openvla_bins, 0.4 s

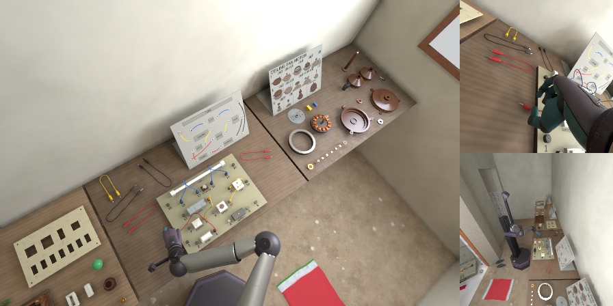R -288 403 1175, -20 31 93, -33 -91 24, 11, tips 17 28 107, 18 66 108, 7 43 74, -10 40 66, -22 39 60. Base. Camera 1323, 9 -40 -91

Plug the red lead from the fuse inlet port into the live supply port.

127 133 152 122 113 138 29 128 128 128 128 128 128 128 128 128 128 128 128 128 128 128 128 128 128
